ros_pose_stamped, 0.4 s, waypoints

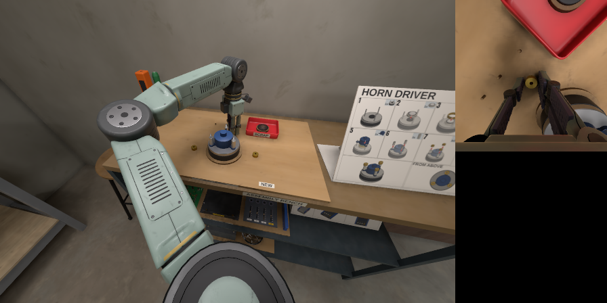R 783 -10 32, 0 0 -100, -86 -50 0, 27. Base. Camera 237 1 437, 71 1 -70, 2 -100 0
pose: {position: {x: 0.7830, y: -0.0103, z: 0.0324}, orientation: {x: 0.867, y: -0.499, z: -0.001, w: 0.002}}
gripper: {position: 0.0274}
base: {forward: 0.0000, left: 0.0000, turn_left: 0.000}

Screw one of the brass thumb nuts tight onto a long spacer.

pose: {position: {x: 0.7830, y: -0.0105, z: 0.0325}, orientation: {x: 0.866, y: -0.499, z: -0.001, w: 0.002}}
gripper: {position: 0.0109}
base: {forward: 0.0000, left: -0.0001, turn_left: 0.000}
